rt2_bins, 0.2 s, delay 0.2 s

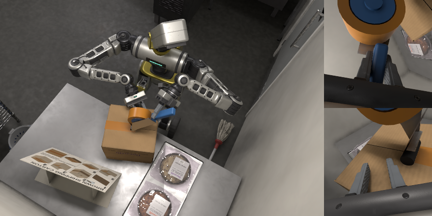R 405 56 223, 58 71 -39, 78 -63 0, 33. L 450 142 378, 87 -22 -44, -19 68 -71, 22. Base. Camera 957 289 1562, -43 -11 -90, -38 92 7

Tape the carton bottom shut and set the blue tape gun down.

0 128 128 128 128 128 128 178 119 157 124 119 126 128 228 128 128 128
